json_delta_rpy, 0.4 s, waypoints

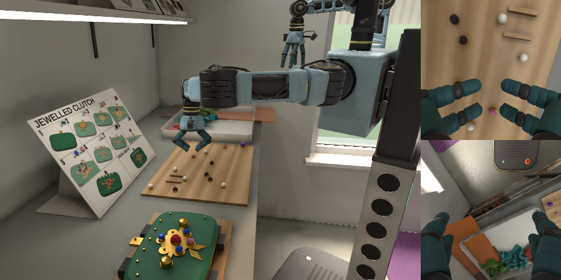R 365 -248 327, 0 0 -100, 0 100 0, 112, tips 19 -66 131, 19 66 131, -19 66 131, -19 -66 131. L 466 306 64, -10 12 -99, 79 61 -1, 21, tips 19 19 109, 19 -19 109, -19 -19 110, -19 19 109. Base. Camera -167 1001 476, 58 -73 -36, -78 -62 0

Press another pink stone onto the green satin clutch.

{"right": {"position": {"x": -0.2, "y": -0.2, "z": 0.0}, "rotation": {"roll": 0.1, "pitch": 0.0, "yaw": 0.0}}, "left": {"position": {"x": 33.8, "y": -36.3, "z": -33.8}, "rotation": {"roll": -0.3, "pitch": -0.8, "yaw": -9.2}, "index": {"index_x": 0.0, "index_y": -0.1, "index_z": -0.1}, "middle": {"middle_x": 0.0, "middle_y": 0.8, "middle_z": -0.1}, "ring": {"ring_x": 0.0, "ring_y": 0.1, "ring_z": -0.1}}, "base": {"forward": -0.1, "left": 0.1, "turn_left": 0.0}}
